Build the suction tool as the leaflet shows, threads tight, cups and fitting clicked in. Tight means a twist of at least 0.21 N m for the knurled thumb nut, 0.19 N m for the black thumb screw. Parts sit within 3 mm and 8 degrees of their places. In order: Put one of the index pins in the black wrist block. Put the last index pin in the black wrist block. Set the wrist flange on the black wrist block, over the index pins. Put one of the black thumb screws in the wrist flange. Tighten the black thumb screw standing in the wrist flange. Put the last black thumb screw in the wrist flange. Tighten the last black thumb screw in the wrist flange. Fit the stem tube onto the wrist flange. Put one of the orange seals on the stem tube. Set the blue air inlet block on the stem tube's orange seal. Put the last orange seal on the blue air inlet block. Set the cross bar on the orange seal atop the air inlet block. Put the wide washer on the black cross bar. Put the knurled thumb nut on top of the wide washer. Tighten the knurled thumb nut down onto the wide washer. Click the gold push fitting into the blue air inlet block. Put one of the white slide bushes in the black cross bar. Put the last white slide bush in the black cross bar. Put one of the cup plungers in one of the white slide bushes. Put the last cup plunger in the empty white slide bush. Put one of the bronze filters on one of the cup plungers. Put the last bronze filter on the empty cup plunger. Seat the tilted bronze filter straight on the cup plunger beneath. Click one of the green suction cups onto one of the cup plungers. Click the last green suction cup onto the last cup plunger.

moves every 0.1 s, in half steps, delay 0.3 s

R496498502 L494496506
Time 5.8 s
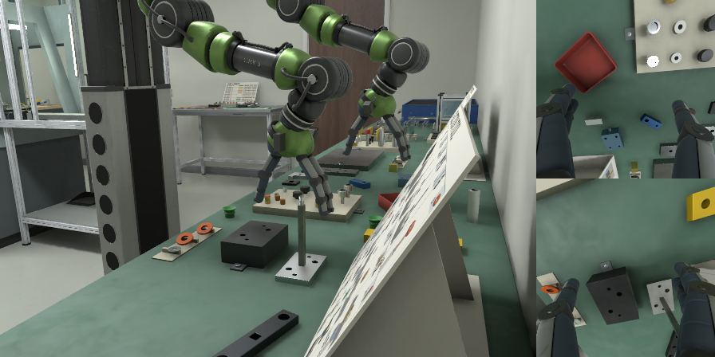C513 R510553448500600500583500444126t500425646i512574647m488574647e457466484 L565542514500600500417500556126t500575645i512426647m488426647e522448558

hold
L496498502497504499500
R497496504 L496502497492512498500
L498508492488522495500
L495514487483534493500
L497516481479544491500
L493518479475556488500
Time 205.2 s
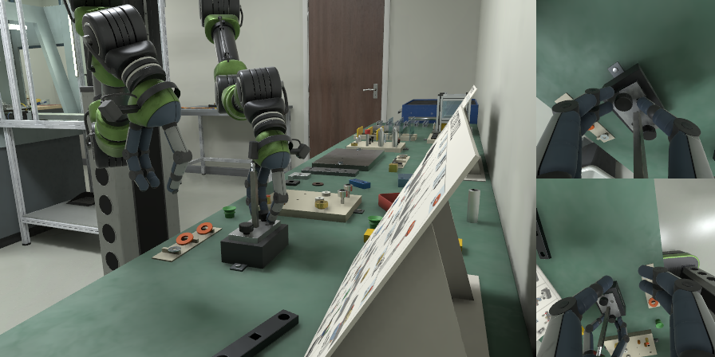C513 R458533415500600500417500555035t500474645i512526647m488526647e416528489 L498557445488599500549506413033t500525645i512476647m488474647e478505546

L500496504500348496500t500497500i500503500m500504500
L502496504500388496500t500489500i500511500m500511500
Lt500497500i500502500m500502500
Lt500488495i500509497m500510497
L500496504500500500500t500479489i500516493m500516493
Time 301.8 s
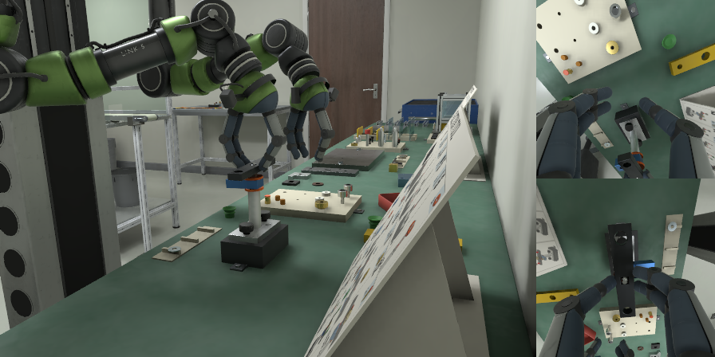C513 R493531438497600502408496539021t500479645i512518646m488517646e397493419 L521534471500600500560500420037t500527645i512474646m488473647e436493527

Rt500512495i500493498
hold
R497506499
hold
hold
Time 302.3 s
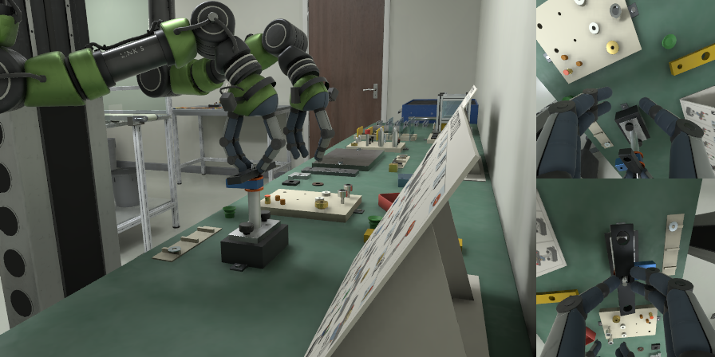C513 R493532437497600503408496539013t500484644i512515645m488514645e397493419 L521533471500600500560500420037t500527645i512474646m488473647e436493527

R496508501
R496510501t500509497i500494498m500491497
Rt500503499i500498499m500497499
Rt500500499i500501500m500501500
Rt500499500i500502500m500502500
Rt500498500i500504501m500504501
R496510499t500497500i500505501m500505501
Rt500492501i500511502m500513502
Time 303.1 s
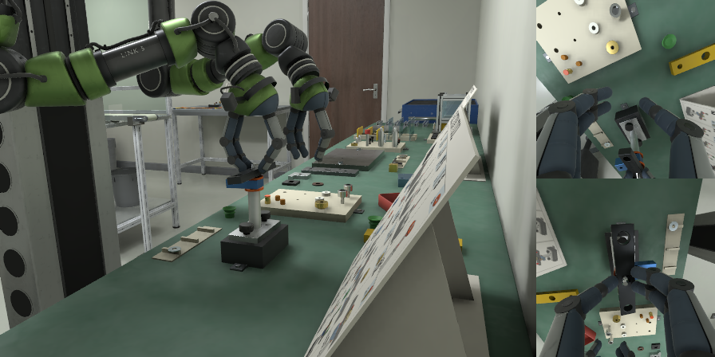C513 R493532437497600503408496539017t500481644i512516644m488515645e397493419 L521534471500600500560500420037t500527645i512474646m488473647e436493527

Rt500491501i500513502m500516502
Ri500508502
Rt500498501i500503501m500503500 L498498501
R496496501i500499500m500499500
R496488501t500501500
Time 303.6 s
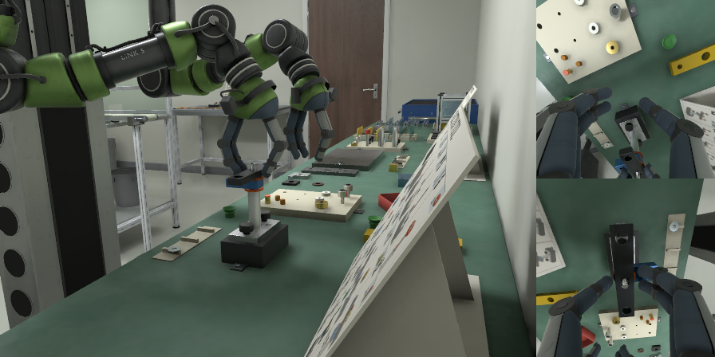C513 R493534437497600503408496539037t500472645i512527646m488527647e397493419 L521534471500600500560500420037t500527645i512474646m488473647e436493527

R496476501i500499500m500498500
R496460501
R496450501
R498460501
R498476501
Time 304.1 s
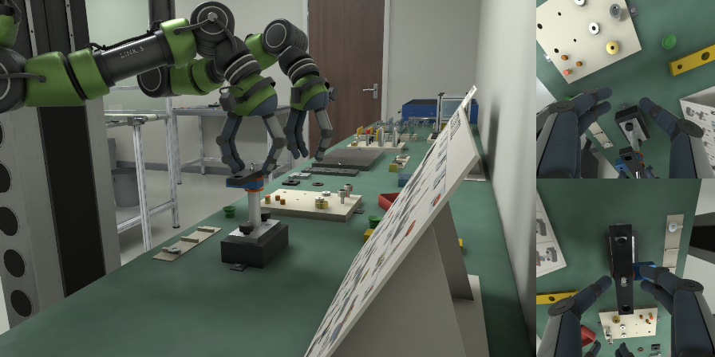C513 R492532437497600502408496539038t500472645i512527646m488527647e397493419 L521533471500600500560500420037t500527645i512474646m488473647e436493527

hold
hold
hold
R498498501
hold
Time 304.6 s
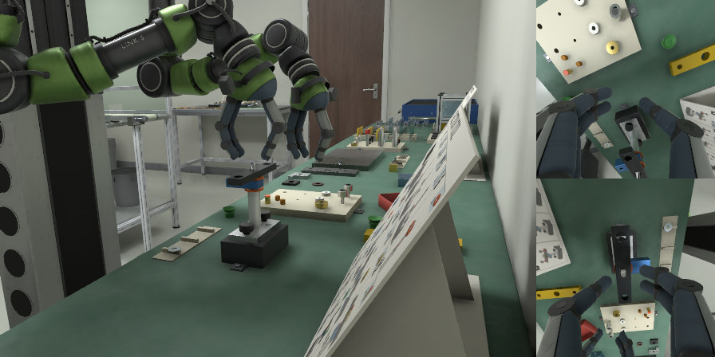C513 R492526437497600502408496539038t500472645i512527647m488527647e398493420 L521533471500600500560500420037t500527645i512474646m488473647e436493527

hold
Lt500503501i500497501m500498500
Lt500514504i500486504m500487503
Lt500528504i500469503m500471503
Lt500537501i500464501m500460500
Lt500533497i500467497
Lt500522496i500479496m500479496
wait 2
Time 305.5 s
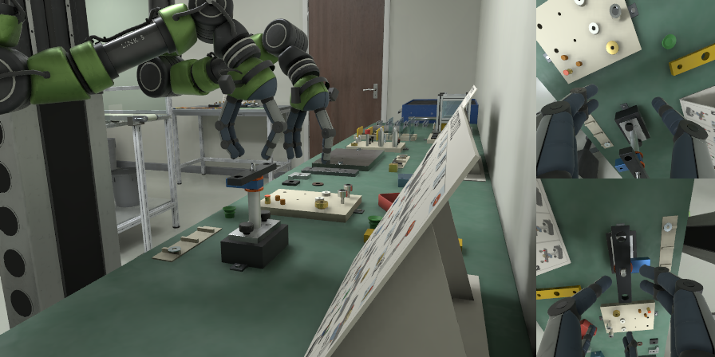C513 R492526437497600502408497539038t500472645i512527647m488527647e398493420 L521533471500600500560500420089t500553650i512447650m488447650e436493527

hold
R493496473500512500500 L490474495500504500500
R489494445500524500500 L479452486500510500500
R483490407499542498500 L450446470500534500500
R478490379497558499500 L423458457500562500500t500496500i500504500m500504500
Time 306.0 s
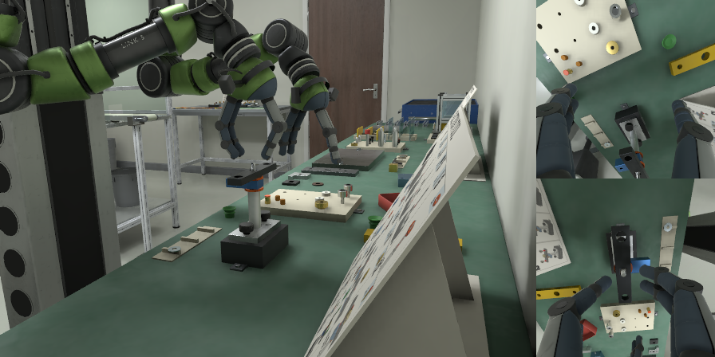C513 R492526437497600502408496539038t500472645i512527647m488527647e398493420 L521533471500600500560500420126t500575646i512426647m488426647e436493527

R472488360497574499500 L407478450500584500500t500488500i500512500m500512500
R467488349496586499500 L405492450500594500500i500512500m500512500
R464486346496592499500 L408498456500598500500t500489499i500511499m500511499
R462486348496592499500 L411500459498600501500t500489500i500511500m500511500
R465486356496584499500 L416498461499600503500t500489500i500512500m500511500
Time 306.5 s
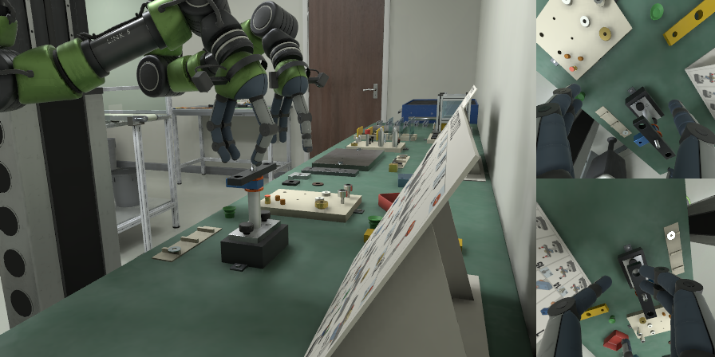C513 R489524417499600503426497567038t500472645i512527647m488527647e395493420 L510526464501600500531500405116t500567646i512434647m488434647e436493528

R469488369496572499500 L421498462499600503500t500488500i500512500m500512500
R474490391496556501500 L423498461499600503500t500489499i500512497m500511498
R481490414496540501500 L422500460498600501500t500489494i500512492m500512493
R487492445496524501500 L420502460493598492500t500488488i500513486m500513487
L419504463487596485500t500487485i500512487m500512486
